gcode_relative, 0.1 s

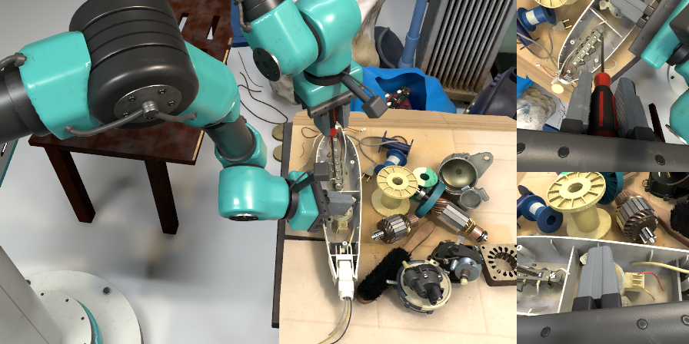R 739 34 59, 93 14 -35, 15 -99 0, 0. L 708 95 210, 16 -1 -99, -89 -43 -14, 23. Camera 579 -504 807, 1 64 -77, 100 -2 0

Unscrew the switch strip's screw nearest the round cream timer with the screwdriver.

T1 G91 G1 X0.4 Y0.0 Z2.2 A0.1 B0.5 C0.0 S0.0
T2 G91 G1 X3.0 Y7.4 Z15.3 A-4.6 B-2.6 C2.6 S10.7
